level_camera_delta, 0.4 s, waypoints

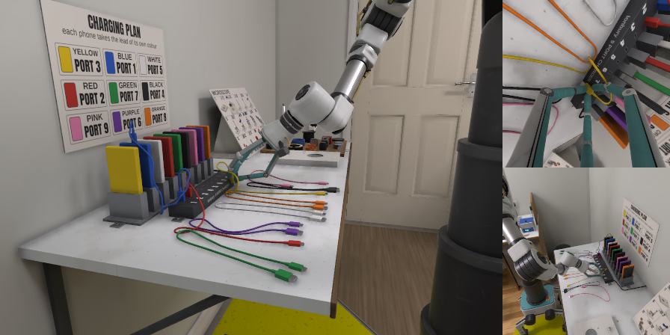R -47 251 876, -68 70 21, -67 -71 21, 12, tips 0 -4 199, 12 13 201, -11 10 201. Base. Camera 286, 0 25 97, 100 2 0

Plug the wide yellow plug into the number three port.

R492500502500500500488t500502499i490477493m507486495 B500500500
